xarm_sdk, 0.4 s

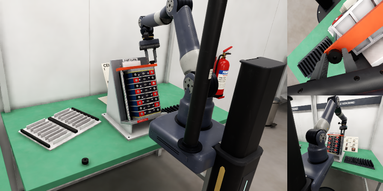R 507 -108 352, -41 1 -91, 42 89 -18, 33. Base. Camera -502 746 704, 71 -58 -40, -60 -80 8
arm.set_servo_cartesian([507.4, -107.9, 352.4, -168.9, -21.7, 150.6])
arm.set_gripper_position(252)
base.move(0.0, 0.0, 0.0)

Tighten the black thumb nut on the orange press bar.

arm.set_servo_cartesian([507.3, -108.0, 352.8, -168.8, -21.8, 150.1])
arm.set_gripper_position(190)
base.move(0.1, 0.0, 0.0)
